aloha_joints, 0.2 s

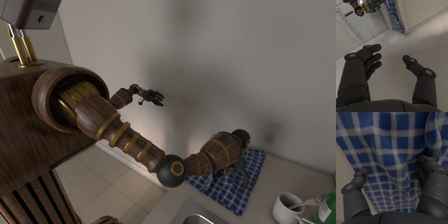R joints 16 51 67 49 -91 -104, 481 -644 928, 0 1 -100, 8 100 1, 112, tips 0 -66 145, 23 66 146, 0 64 147, -23 63 147. L joints 36 -11 72 -118 85 79, 665 -76 1122, 13 -95 -27, 48 30 -82, 49, tips 0 34 145, 23 -33 147, 0 -32 147, -23 -33 147. Torso joints 868. Camera -137 -731 1569, 72 53 -45, 59 -81 -2
[0.624, -0.184, 1.248, -2.052, 1.479, 1.378, 0.39, 0.000, 0.034, 0.145, 0.023, -0.033, 0.147, 0.000, -0.032, 0.147, -0.023, -0.033, 0.147, 0.286, 0.897, 1.161, 0.853, -1.594, -1.811, 0.89, 0.000, -0.066, 0.145, 0.023, 0.066, 0.146, 0.000, 0.064, 0.147, -0.023, 0.063, 0.147, 0.868]

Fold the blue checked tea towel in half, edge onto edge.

[0.625, -0.185, 1.246, -2.052, 1.478, 1.377, 0.39, 0.000, 0.034, 0.145, 0.023, -0.033, 0.147, 0.000, -0.033, 0.147, -0.023, -0.033, 0.147, 0.286, 0.893, 1.162, 0.852, -1.595, -1.810, 0.97, 0.000, -0.074, 0.143, 0.023, 0.065, 0.147, 0.000, 0.066, 0.147, -0.023, 0.066, 0.147, 0.868]
